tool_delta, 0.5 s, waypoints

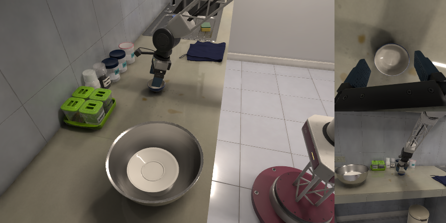R -67 529 802, -31 95 -4, -14 0 99, 94. Camera 592, -2 68 74, 100 2 0

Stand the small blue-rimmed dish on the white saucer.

R492500529500500500460
